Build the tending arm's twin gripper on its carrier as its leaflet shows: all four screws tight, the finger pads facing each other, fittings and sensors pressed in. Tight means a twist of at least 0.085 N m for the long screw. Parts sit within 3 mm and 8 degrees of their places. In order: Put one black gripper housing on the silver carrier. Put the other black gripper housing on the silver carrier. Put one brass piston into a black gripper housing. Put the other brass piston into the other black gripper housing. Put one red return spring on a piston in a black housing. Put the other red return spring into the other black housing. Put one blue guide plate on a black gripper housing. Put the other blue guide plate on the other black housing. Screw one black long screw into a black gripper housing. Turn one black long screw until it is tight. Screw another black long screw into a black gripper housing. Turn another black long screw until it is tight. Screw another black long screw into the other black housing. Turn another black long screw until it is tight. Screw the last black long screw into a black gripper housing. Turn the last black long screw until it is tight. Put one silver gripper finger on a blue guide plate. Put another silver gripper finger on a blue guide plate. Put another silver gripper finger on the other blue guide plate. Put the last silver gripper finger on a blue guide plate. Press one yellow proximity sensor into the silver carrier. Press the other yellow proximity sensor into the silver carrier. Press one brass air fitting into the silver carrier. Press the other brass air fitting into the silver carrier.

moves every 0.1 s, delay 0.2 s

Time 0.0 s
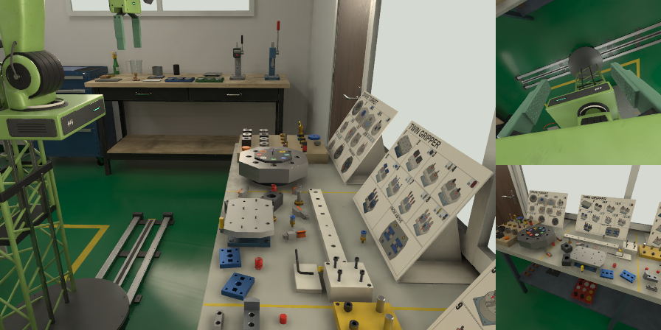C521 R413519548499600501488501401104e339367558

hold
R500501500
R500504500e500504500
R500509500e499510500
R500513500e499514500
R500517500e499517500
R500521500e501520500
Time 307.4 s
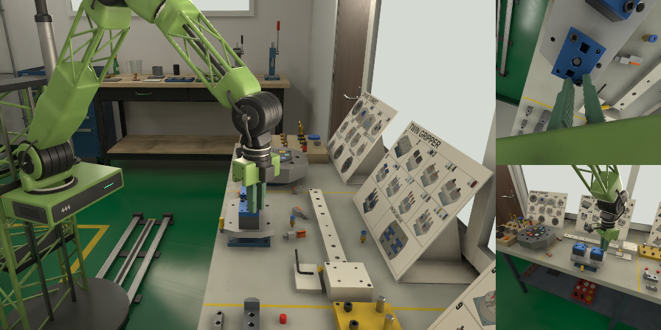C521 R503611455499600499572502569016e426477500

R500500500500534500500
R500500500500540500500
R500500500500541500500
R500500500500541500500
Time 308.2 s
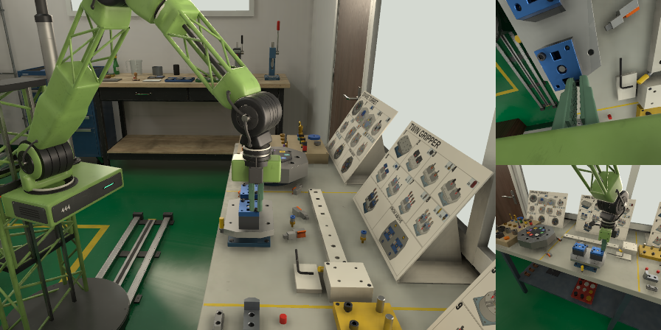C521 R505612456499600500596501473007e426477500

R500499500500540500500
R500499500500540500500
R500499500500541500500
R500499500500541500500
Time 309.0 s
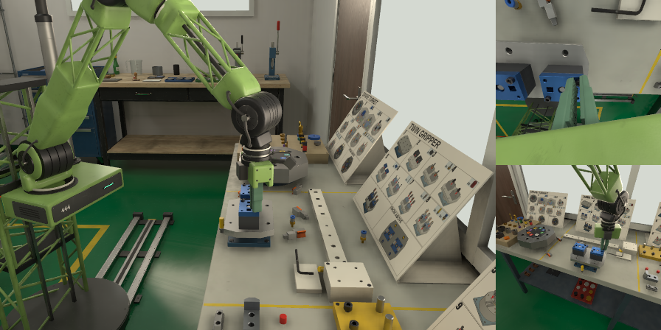C521 R506612455499600501504501400007e426477500

R500499500500541500500
R500499500500541500500
R500499500500541500500
R500499500500541500500
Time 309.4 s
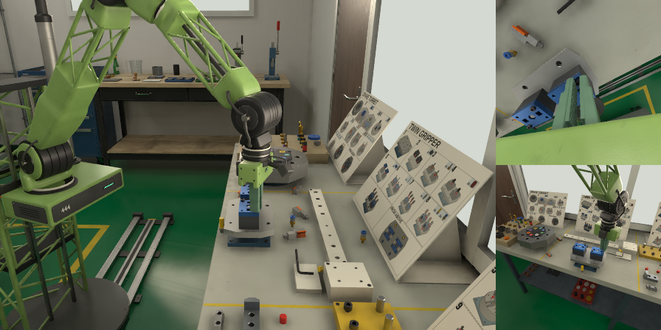C521 R507612454500600501451501413007e426477500

R500499500500540500500
R500499500500540500500
R500499500500540500500
R500499500500539500500
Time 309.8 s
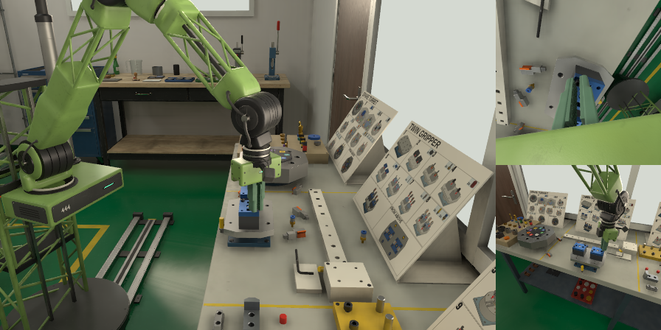C521 R506612454501600501409501458007e426477500

R500499500500538500500
R500499500500539500500
R500499500500539500500
R500499500500539500500
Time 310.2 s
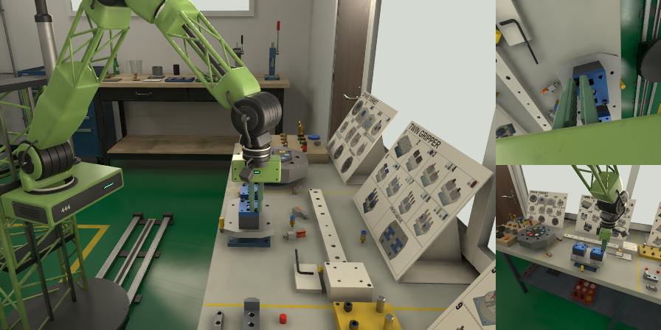C521 R505612453501600501401501517007e426477500

R500499500500539500500
R500499500500539500500
R500499500500539500500
R500499500500534500500
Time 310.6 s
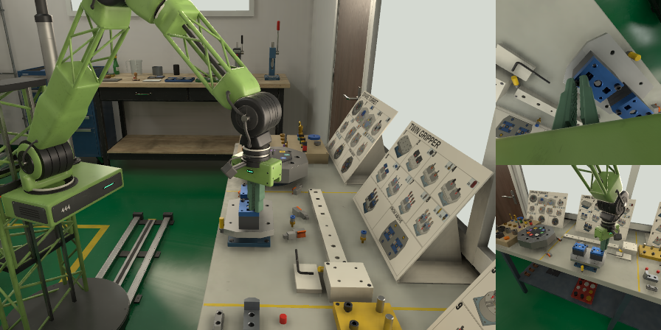C521 R504612453501600500433501575007e426477500

R500499500500524500500
R500500500500490500500
hold
hold
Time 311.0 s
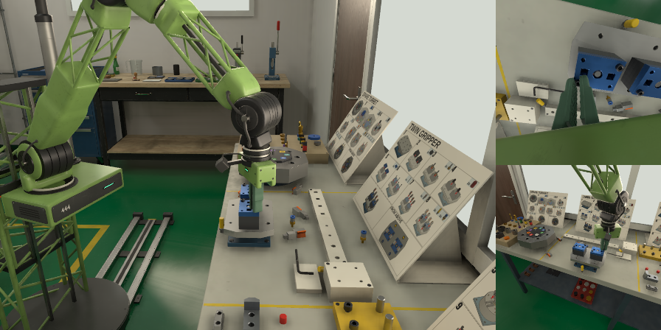C521 R504612454501600499460501591007e426477500

hold
hold
R500500500500500500514
R500500500500500500509
hold
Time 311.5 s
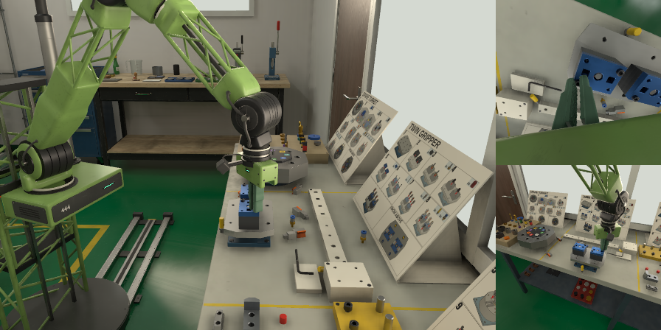C521 R504612453501600500448501585012e426477500

hold
hold
hold
R500494500500499500500
R501483500
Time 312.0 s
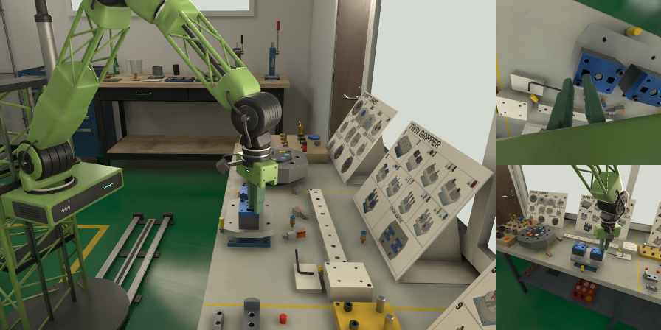C521 R504611453501600500448501585017e426477500

R504478505500493500500
R511484517500480500500
R518494529500471500500
R523501537500468500500
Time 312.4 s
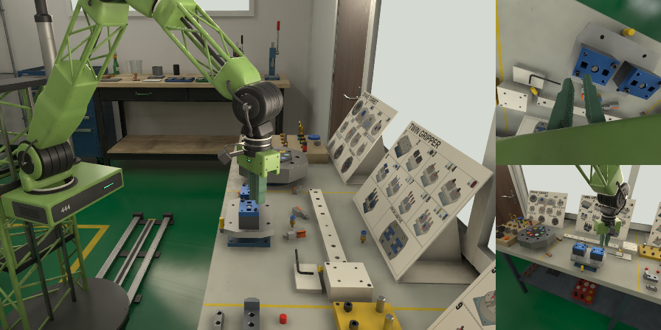C521 R508604458501600500431501573017e424475503

R526505541500468500500
R527509543500469500500
R527513542500470500500
R527516541500470500500
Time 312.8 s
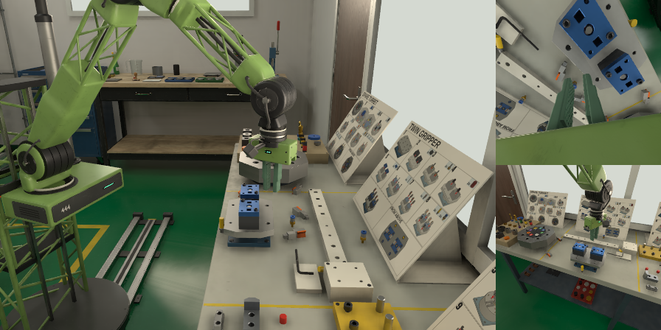C521 R520607476501600500405501532017e431477512

R527520540500470500500
R526525538501470500500
R524530534501472500500
R520533529500474500500
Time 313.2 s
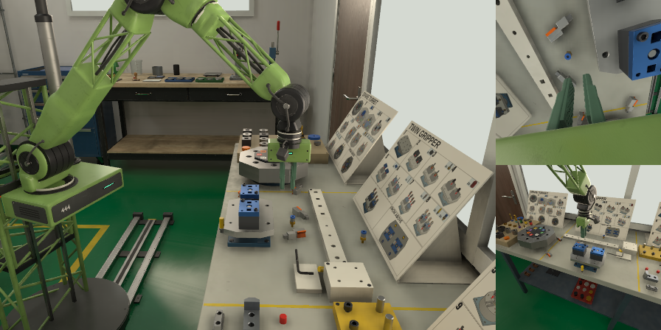C521 R531615492500600501400500492017e442483520

R514532522500479500500
R508528512500485499500
R503520505500491499500
R501509501500496500500
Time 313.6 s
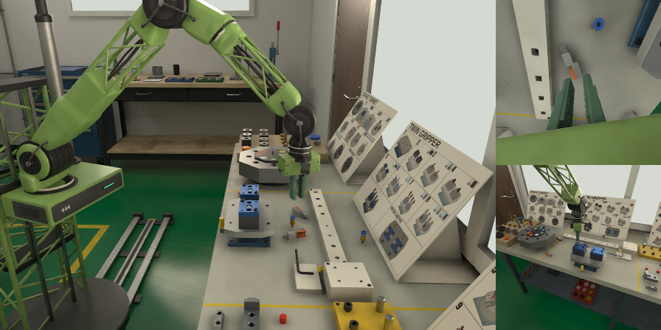C521 R538630502500600501409501459017e451491524

hold
R500500500
hold
hold
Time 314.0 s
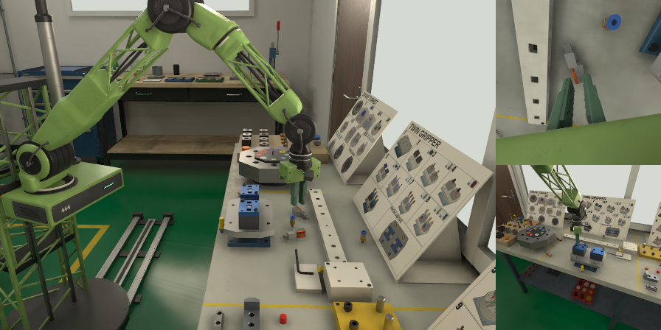C521 R538631502500600501410500457017e453493524

R500500499501500500513
hold
R500500500
hold
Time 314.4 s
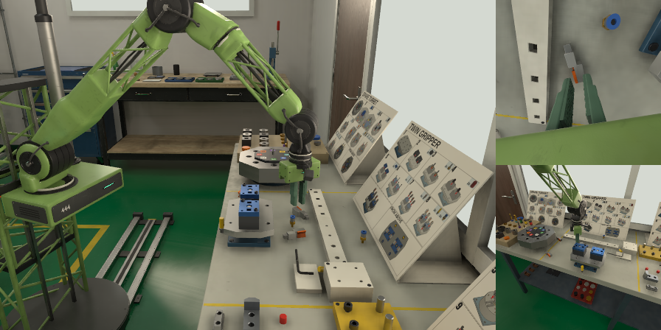C521 R538631502500600501410501457030e452493524

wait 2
R500501500
R499505500500501500500
R498510500500501499500
R498513500500501499500
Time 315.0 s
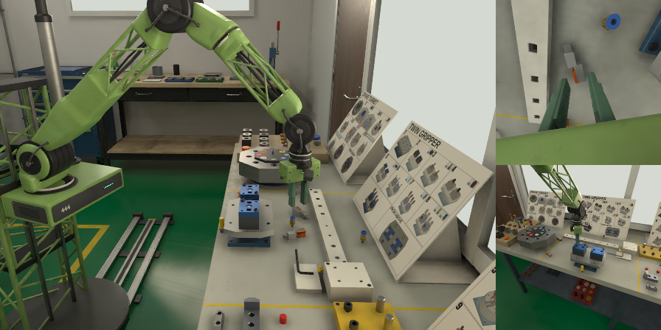C521 R538632502500600501410501457030e453493524

R499513500
R500510500
R499506500
R499503500
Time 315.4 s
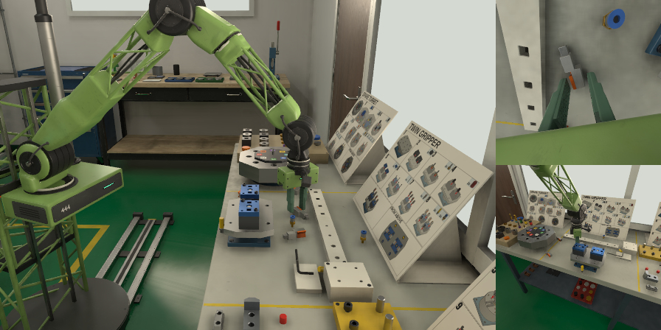C521 R538638502501600501409502458030e455495523

hold
hold
hold
R500500500500500500481
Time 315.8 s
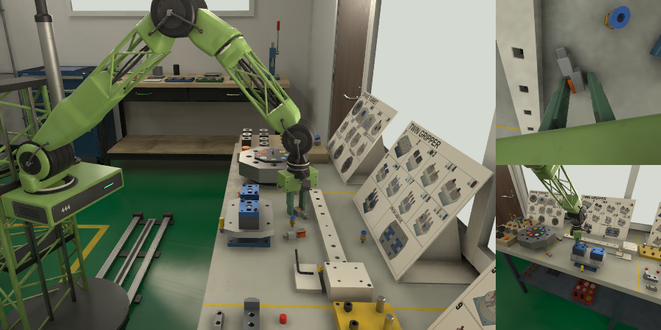C521 R537638502501600501409502458030e455496523

hold
hold
hold
hold
hold
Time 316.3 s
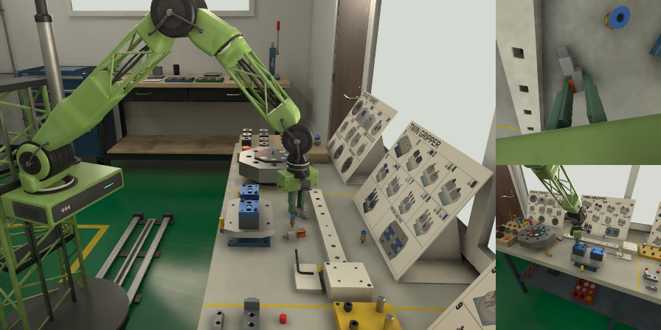C521 R537638502501600501409502458018e455495523

hold
hold
R500495500501501501500
R500484500504502502500
R497473501509505504500
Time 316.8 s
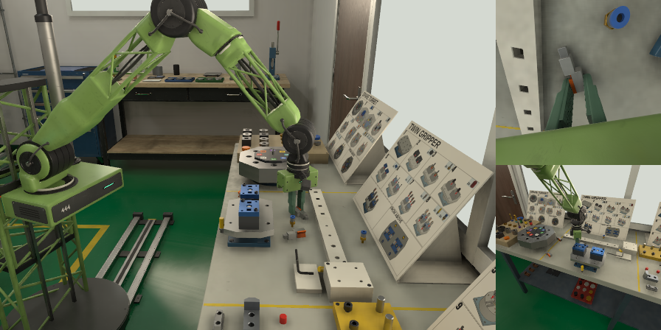C521 R537638502501600502409501459018e455495523

R492464503515510506500
R488461505520513508500
R485461505525516508500
R484464505529517507500
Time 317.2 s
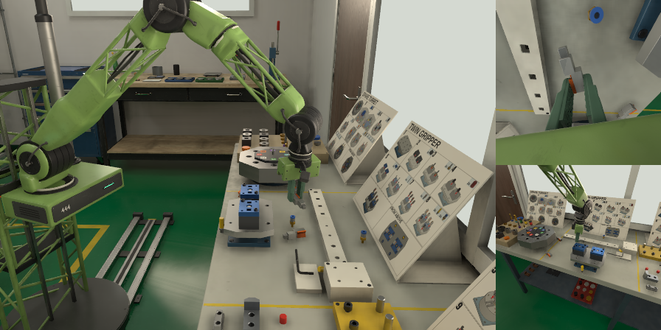C521 R534623503494597522404501472018e450491518

R484465503530518505500
R484468502530520503500
R483471502529521501500
R484474501528522498500
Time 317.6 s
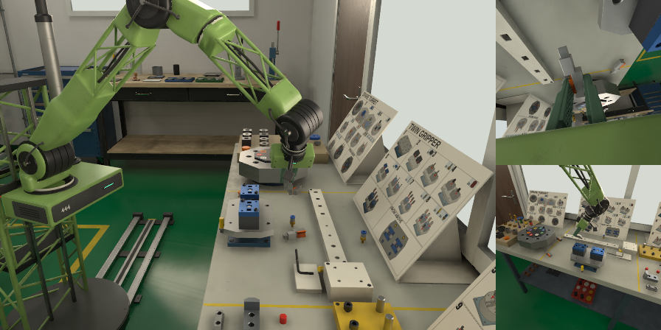C521 R526608505502576565400499504018e442489505

R486477499527523496500
R488480496525525494500
R488482494523527492500
R488484493520528491500
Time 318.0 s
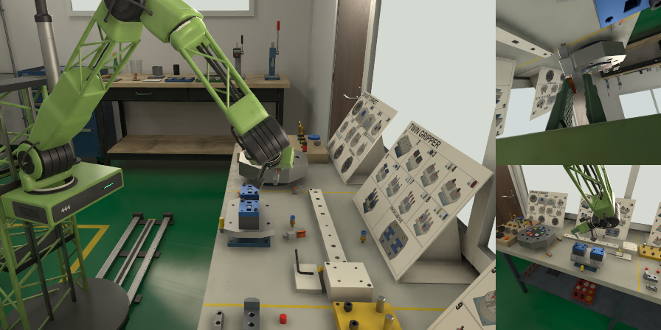C521 R519598504534545583408499539018e432485495

R489486492517528491500
R489488491514528490500
R489492489510528490500
R489494488508529491500
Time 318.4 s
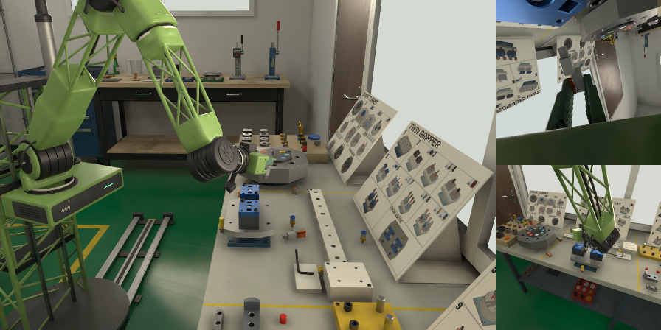C521 R515593501568521571428497569018e423479491

R490496488505529492500
R491499488503528493500
R492502488502528493500
R492503488500527494500
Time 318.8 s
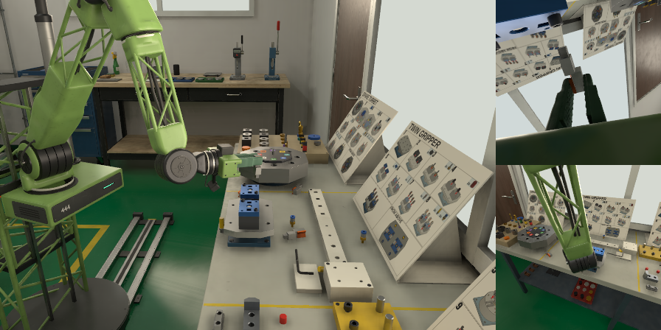C521 R510592496593506536464498593018e421476494

R495505491498524496500
R497506493498520497500
R500506496499513498500
R501503499499506499500
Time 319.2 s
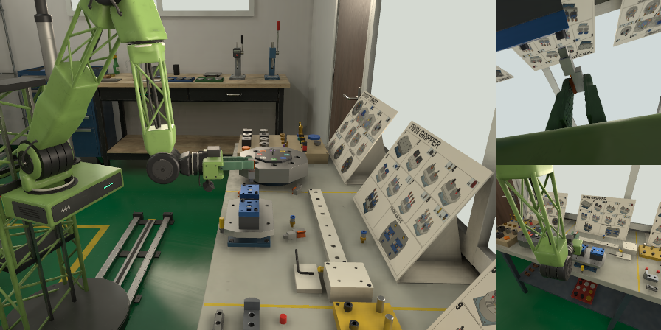C521 R507594491600500499501501600018e427478500

R501500500
hold
hold
hold
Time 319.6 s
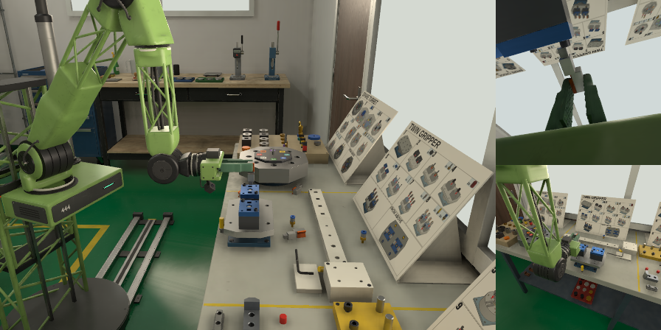C521 R507594491600499496504502600018e429479502

R500500501
R499501502
R498503502500499500500
R499504501
R500505500
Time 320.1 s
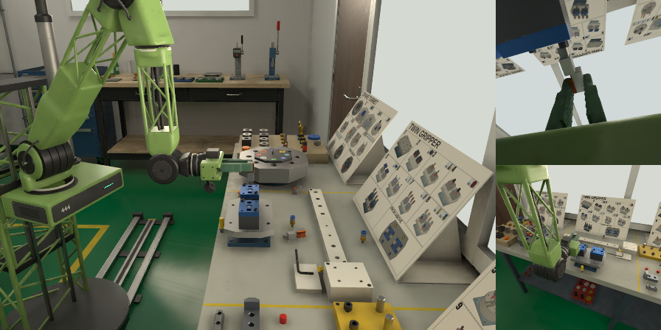C521 R507595492600499496504502600018e429479502

R500506501
R500506500
R501506500
R501507500
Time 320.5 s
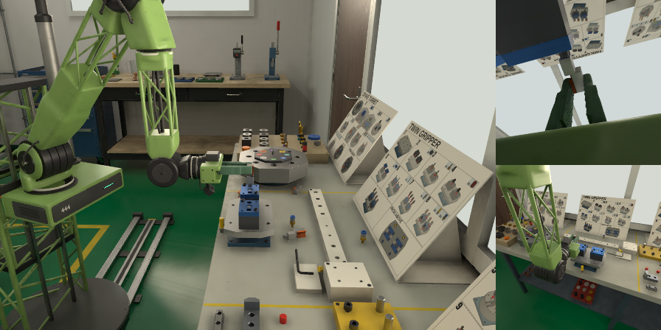C521 R506597492600499497503502600018e431481500

R501505500
R501503500
hold
hold
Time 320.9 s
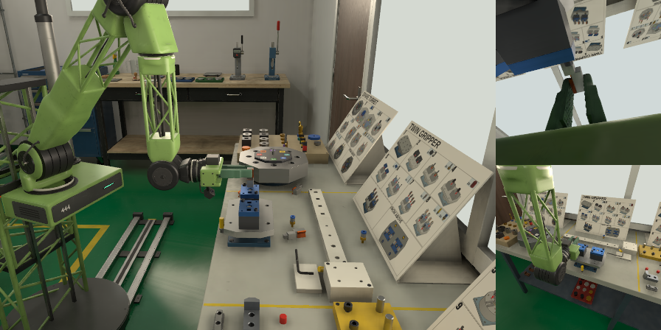C521 R506599492600499497503502600018e433483500

R500500500
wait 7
R500500500500500500515
R500500500500500500509
hold
hold
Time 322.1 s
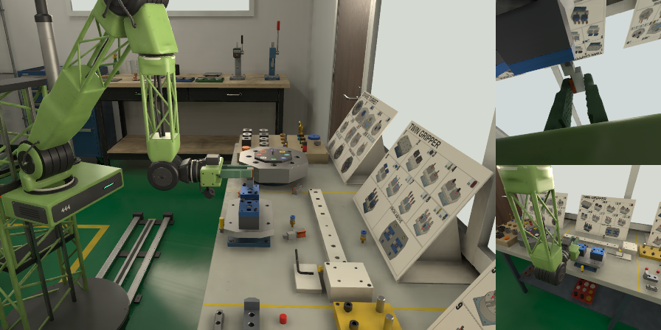C521 R506599492600499497503502600027e433483500

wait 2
R500498500
R499488499
R500477499
R506470498499496499500
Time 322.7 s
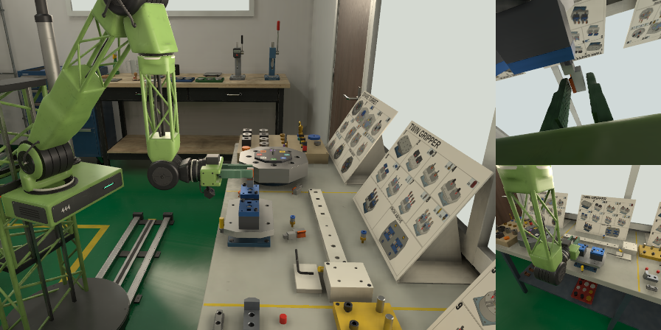C521 R506597492600499497503502600027e431481500

R514470497497490497500
R514480498495482495500
R511491502492476493500
R509499502491473492500
